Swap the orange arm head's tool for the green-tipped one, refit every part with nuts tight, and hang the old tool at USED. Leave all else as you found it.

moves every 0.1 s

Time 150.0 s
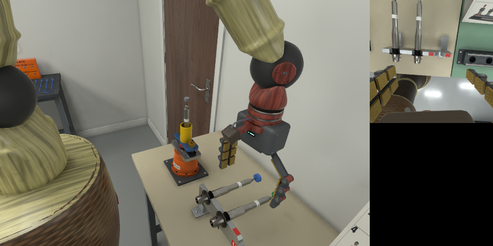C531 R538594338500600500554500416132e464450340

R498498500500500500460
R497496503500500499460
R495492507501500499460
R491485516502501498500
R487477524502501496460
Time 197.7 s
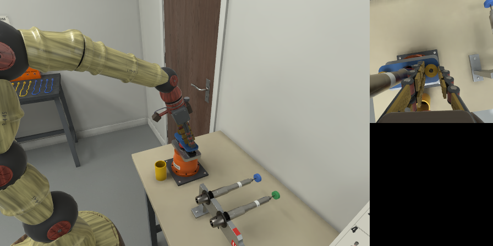C531 R507623422531594514537501407026e414522345

R501498497500470500500
R501498497500464500500
R501498497500461500500
R501498497500460499500
R501498497499460499500
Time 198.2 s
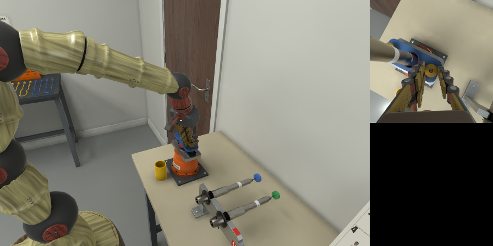C531 R508622421516594531586502449025e415522344

R502498498499457499500
R502498498500454498500
R502498498500452498500
R502498499500451498500
R502498500500450498500
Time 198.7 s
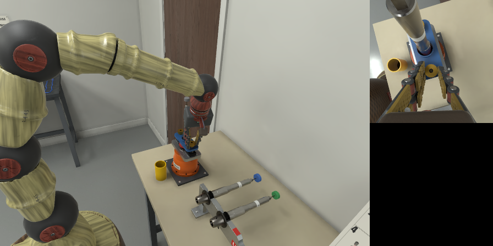C531 R509622421489594533596501530025e428523351

R502498500501450499500
R502498500501451499500
R502498501501451499500
R501497501502451499500
R501497501502451499500
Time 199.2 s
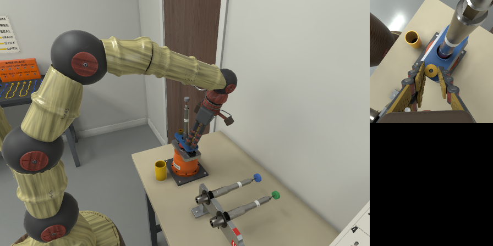C531 R510622422467594513538501593025e444528361

R501497501502459499500
R501497500502470499500
R501497499502484499500
R501498499501494500500
hold
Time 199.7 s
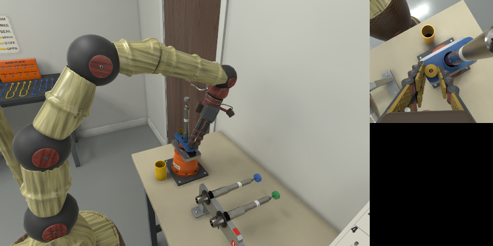C531 R510622423465594500501500600025e449531367

hold
R501498498501501500515
R501498498501502500508
hold
R501498498501504499500
R500498497500512499500
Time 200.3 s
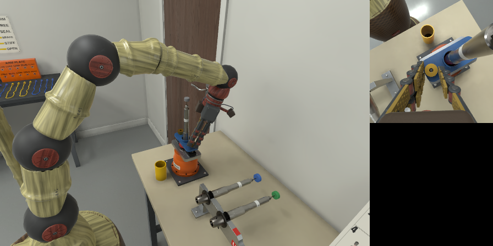C531 R511622423465594502503499600032e449531366

R499499496500522500500
R499499496500535500500
R499498496501544500500
R498498496500549500500
R497498496500550500500
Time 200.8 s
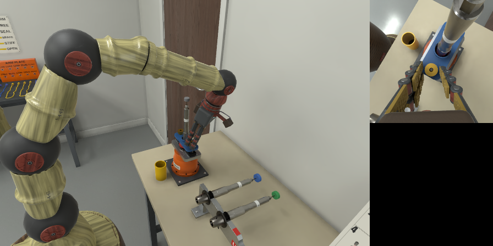C531 R511622422473594522561499579034e441527358

R497498497500550500500
R497498497500550500500
R497499498500549500500
R497499498500549500500
R497498499500549500500
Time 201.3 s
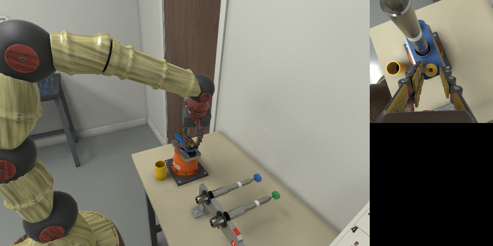C531 R509622421499594535600500503034e424523349

R497497499500548500500
R497498500499545500500
R497498500500542500500
R498498501500540500500
R498499500500540500500
